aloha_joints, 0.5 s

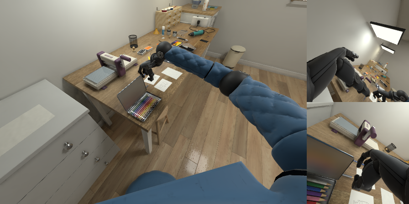R joints 83 24 -68 75 62 -63 16, 692 -88 68, -2 2 -100, 85 53 -1, 13, tips 17 25 108, 26 65 109, 6 44 75, -13 41 67. L joints 32 35 34 133 75 -75 65, 493 321 355, 44 -87 -24, -89 -38 -25, 96, tips 17 13 122, 29 -106 124, 6 -107 125, -18 -107 121. Torso joints 229. Camera 185 -16 464, 62 -14 -78, -22 -98 0
[0.557, 0.620, 0.589, 2.319, 1.308, -1.315, 1.131, 1.00, 0.017, 0.013, 0.122, 0.029, -0.106, 0.124, 0.006, -0.107, 0.125, -0.018, -0.107, 0.121, 1.453, 0.418, -1.184, 1.314, 1.075, -1.106, 0.285, 0.13, 0.017, 0.025, 0.108, 0.026, 0.065, 0.109, 0.006, 0.044, 0.075, -0.013, 0.041, 0.067, 0.229]

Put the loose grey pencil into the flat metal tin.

[0.554, 0.617, 0.589, 2.319, 1.307, -1.314, 1.128, 1.00, 0.017, 0.013, 0.122, 0.029, -0.106, 0.124, 0.006, -0.107, 0.125, -0.018, -0.107, 0.121, 1.420, 0.421, -1.218, 1.303, 1.069, -1.046, 0.291, 0.10, 0.018, 0.028, 0.108, 0.025, 0.064, 0.109, 0.006, 0.044, 0.075, -0.013, 0.040, 0.067, 0.230]
